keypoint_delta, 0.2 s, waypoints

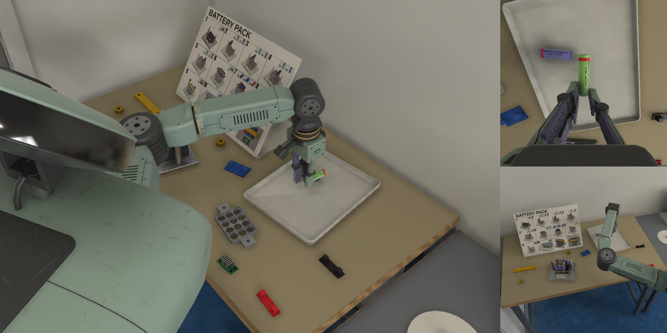R 141 856 920, 7 100 5, 55 0 -84, 17. Base. Camera 925, 0 67 75, 100 0 0

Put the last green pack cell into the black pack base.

R444452502538498479526494513 B501500500
